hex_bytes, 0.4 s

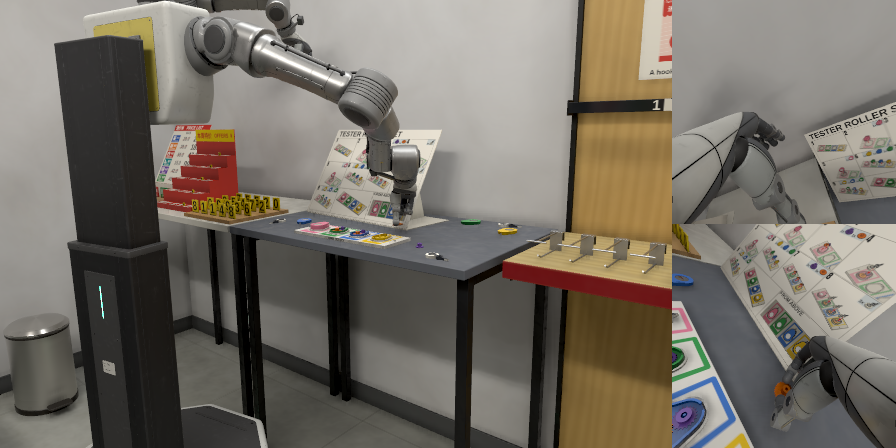R 173 316 1582, -12 99 3, 25 0 97, 9, tips 17 34 123, 18 70 124, 7 47 76, -11 44 67. L -113 -152 1961, 0 100 0, -51 0 -86, 104, tips 9 10 133, 25 -112 135, 7 -113 135, -11 -113 131. Base. Camera 1196, -1 19 98, 100 3 0

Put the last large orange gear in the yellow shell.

8068017DC800800800FFF80081E7EB8097F47F58018007DC80080D7DD800800800800800800000800800800800800800800800800800800800800800800
